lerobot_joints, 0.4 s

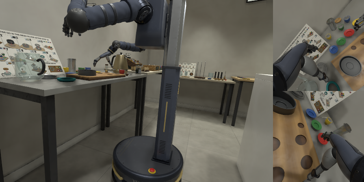R joints 54 48 -75 119 42 -58 36, 474 -104 874, 1 0 -100, 80 60 0, 96, tips 15 -27 114, 21 120 115, 4 121 116, -13 122 113, -28 116 93. L joints 48 52 -25 126 63 -96 29, 480 230 1075, 0 0 -100, -94 34 0, 96, tips 15 12 123, 21 -106 124, 4 -106 125, -13 -107 122, -28 -104 102. Torso joints 712. Base. Camera -228 1029 931, 32 -93 -19, -94 -34 7
{"right_j1.pos": 54.0, "right_j2.pos": 48.1, "right_j3.pos": -75.2, "right_j4.pos": 118.6, "right_j5.pos": 42.2, "right_j6.pos": -58.4, "right_j7.pos": 36.2, "right_grip.pos": 100, "right_thumb_x.pos": 15.5, "right_thumb_y.pos": -27.0, "right_thumb_z.pos": 114.4, "right_index_x.pos": 20.7, "right_index_y.pos": 120.4, "right_index_z.pos": 115.0, "right_middle_x.pos": 4.0, "right_middle_y.pos": 120.8, "right_middle_z.pos": 116.3, "right_ring_x.pos": -12.7, "right_ring_y.pos": 121.7, "right_ring_z.pos": 112.5, "right_little_x.pos": -27.9, "right_little_y.pos": 116.0, "right_little_z.pos": 93.2, "left_j1.pos": 48.0, "left_j2.pos": 51.9, "left_j3.pos": -25.3, "left_j4.pos": 126.0, "left_j5.pos": 63.0, "left_j6.pos": -95.9, "left_j7.pos": 29.5, "left_grip.pos": 100, "left_thumb_x.pos": 15.1, "left_thumb_y.pos": 12.0, "left_thumb_z.pos": 123.1, "left_index_x.pos": 21.1, "left_index_y.pos": -105.7, "left_index_z.pos": 124.2, "left_middle_x.pos": 4.0, "left_middle_y.pos": -106.2, "left_middle_z.pos": 125.3, "left_ring_x.pos": -12.5, "left_ring_y.pos": -106.9, "left_ring_z.pos": 121.5, "left_little_x.pos": -28.1, "left_little_y.pos": -104.4, "left_little_z.pos": 102.2, "t1.pos": 711.7, "forward.pos": 0.0, "left.pos": 0.0, "turn_left.pos": 0.0}

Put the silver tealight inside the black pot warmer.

{"right_j1.pos": 55.6, "right_j2.pos": 62.2, "right_j3.pos": -76.3, "right_j4.pos": 113.1, "right_j5.pos": 60.9, "right_j6.pos": -43.9, "right_j7.pos": 12.7, "right_grip.pos": 100, "right_thumb_x.pos": 15.9, "right_thumb_y.pos": -27.2, "right_thumb_z.pos": 114.3, "right_index_x.pos": 20.7, "right_index_y.pos": 120.2, "right_index_z.pos": 115.1, "right_middle_x.pos": 4.0, "right_middle_y.pos": 120.7, "right_middle_z.pos": 116.3, "right_ring_x.pos": -12.7, "right_ring_y.pos": 121.8, "right_ring_z.pos": 112.5, "right_little_x.pos": -28.3, "right_little_y.pos": 117.7, "right_little_z.pos": 91.5, "left_j1.pos": 47.7, "left_j2.pos": 52.0, "left_j3.pos": -25.4, "left_j4.pos": 126.1, "left_j5.pos": 62.8, "left_j6.pos": -95.8, "left_j7.pos": 29.4, "left_grip.pos": 100, "left_thumb_x.pos": 15.1, "left_thumb_y.pos": 12.0, "left_thumb_z.pos": 123.1, "left_index_x.pos": 21.1, "left_index_y.pos": -105.7, "left_index_z.pos": 124.2, "left_middle_x.pos": 4.0, "left_middle_y.pos": -106.2, "left_middle_z.pos": 125.3, "left_ring_x.pos": -12.5, "left_ring_y.pos": -106.9, "left_ring_z.pos": 121.5, "left_little_x.pos": -28.1, "left_little_y.pos": -104.4, "left_little_z.pos": 102.2, "t1.pos": 713.4, "forward.pos": 0.0, "left.pos": 0.0, "turn_left.pos": 0.0}
